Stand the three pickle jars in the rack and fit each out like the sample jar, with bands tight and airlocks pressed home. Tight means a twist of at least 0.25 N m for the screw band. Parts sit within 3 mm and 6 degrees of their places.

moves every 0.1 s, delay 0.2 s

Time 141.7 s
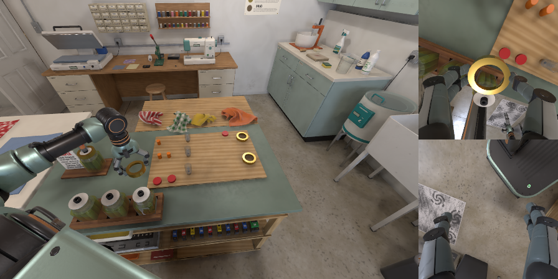C544 R569738200492597478454516587126t500425646i512574647m488574647e548620165 L427638352501600498591500541064t500543645i512463646m488461647e373578287

B473512543
B482509529
B491505515
L503500503
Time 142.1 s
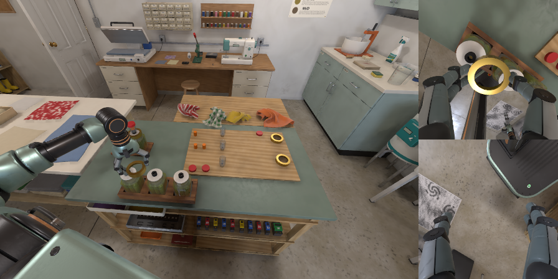C543 R569738200492597478454516587126t500425646i512574647m488574647e549620166 L428638352501600498591500541064t500543645i512463646m488461647e377579292

hold
R501500501
hold
hold
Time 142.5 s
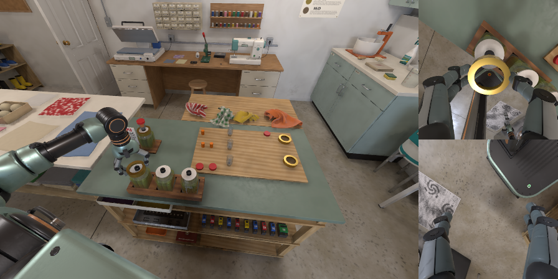C544 R568738199492597478454516587126t500425646i512574647m488574647e547620164 L427638352501600498591500541064t500543645i512463646m488461647e375579291

hold
hold
hold
L497499508
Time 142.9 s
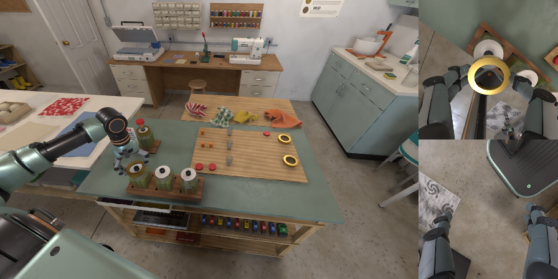C544 R568738200492597478454516587126t500425646i512574647m488574647e548620165 L427638352501600498591500541064t500543645i512463646m488461647e376579291

L492500514
L492506513
L494512509
L497513504
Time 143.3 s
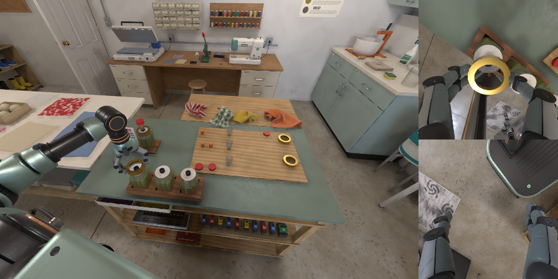C544 R568738200492597478454516587126t500425646i512574647m488574647e547620165 L425638356501600498591500541064t500543645i512463646m488461647e378585292

L500510500
L501505498
L501501498501500500500
L500499499
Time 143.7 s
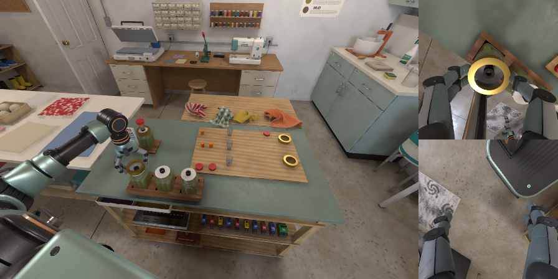C544 R568738199492597478454516587126t500425646i512574647m488574647e547620165 L423644358501600498591500541064t500543645i512463646m488461647e381590291

hold
hold
L500500500
L500501500
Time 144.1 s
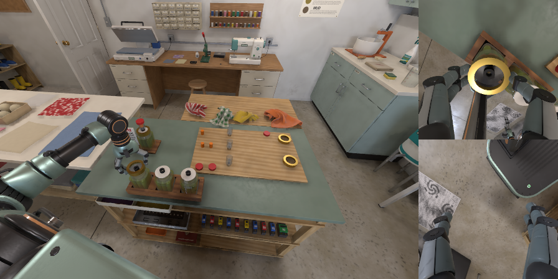C544 R568738200492597478454516587126t500425646i512574647m488574647e547620165 L423644358501600498591500541064t500543645i512463646m488461647e380589291

L500502500
L500502499
L500503499
L500504500
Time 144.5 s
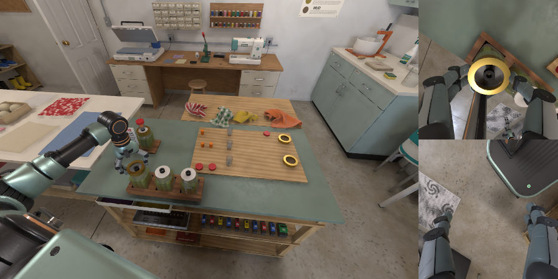C544 R568738200492597478454516587126t500425646i512574647m488574647e547620165 L423645358501600498591500541064t500543645i512463646m488461647e380590291

L501503500
L501502500
L501501499
L501501499
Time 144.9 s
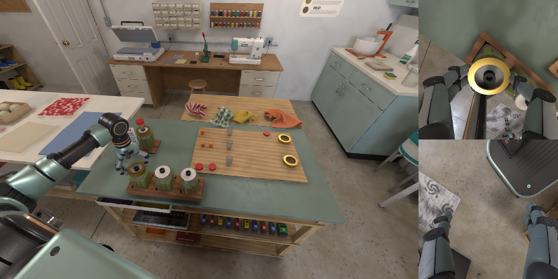C544 R568738199492597478454516587126t500425646i512574647m488574647e547620165 L423647358501600498591500541064t500543645i512463646m488461647e381592291

hold
hold
L501501499500503500500
L501500499500517500500
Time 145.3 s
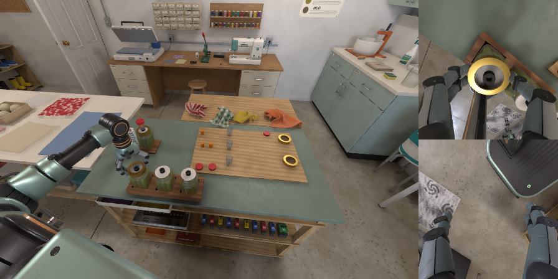C544 R568738200492597478454516587126t500425646i512574647m488574647e547620165 L423647358501600499591500541064t500543645i512463646m488461647e382592291

L501500499500531500500
L500501499500538500500
L500501498500541500500
L500500498500540501500
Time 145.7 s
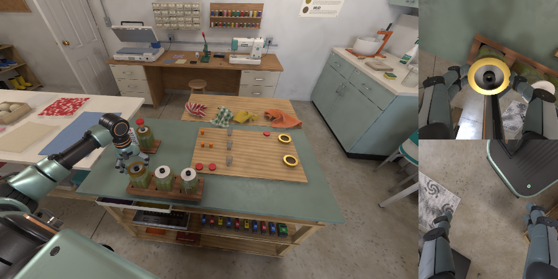C544 R568738199492597478454516587126t500425646i512574647m488574647e547620165 L422647357500600498600500505064t500543645i512463646m488461647e382592291

L500500498500540501500t500470494i500523495m500526495
L500500498500540500500
L499500498500541500500
L499501498500541501500
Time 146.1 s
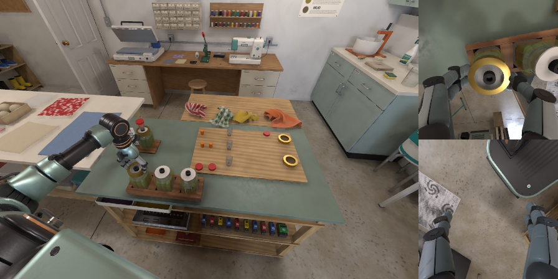C544 R568738199492597478454516587126t500425646i512574647m488574647e547620165 L420647356499600499586500450064t500544645i512463646m488461647e381592290

L498500498500540501500
L498500498500540501500
L498501498500540501500
L498501498500540501500
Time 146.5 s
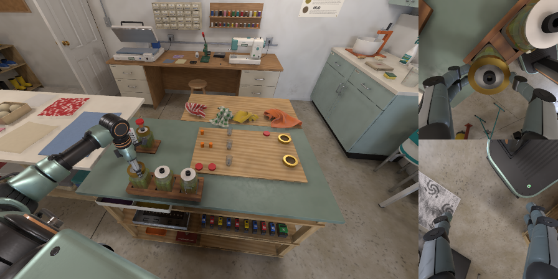C544 R568738199492597478454516587126t500425646i512574647m488574647e547620165 L417647357498600500544500410064t500544645i512463646m488461647e381592290

L498500498500540501500
L498500499500541501500
L498501499500541500500
L498501499500540500500
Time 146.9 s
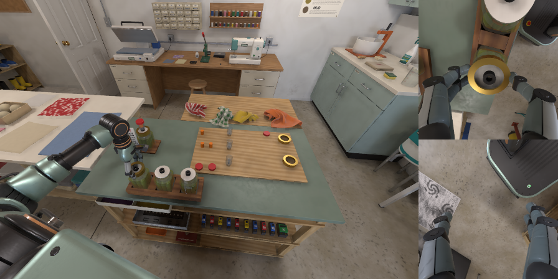C544 R568738200492597478454516587126t500425646i512574647m488574647e547620165 L416647358498600501494501400064t500543645i512463646m488461647e381592291

L498500499500540501500
L498501499500540501500
L498501500500541501500
L498500500500540501500
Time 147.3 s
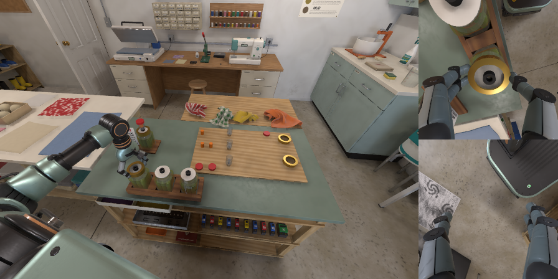C544 R568738200492597478454516587126t500425646i512574647m488574647e547620165 L415648361499600502440500420064t500543645i512463646m488461647e381592291

L499500500500540500500
L498500500500540500500
L498501500500540501500
L499501500500540501500
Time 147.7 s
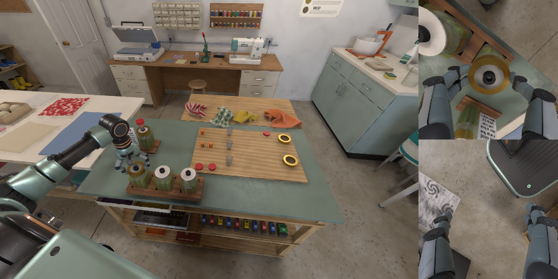C544 R568738200492597478454516587126t500425646i512574647m488574647e547620165 L416648363500600502403501474064t500543645i512463646m488461647e381592291

L499500501500540501500
L499500501500540500500
L499500501501540500500
L499501501501541500500
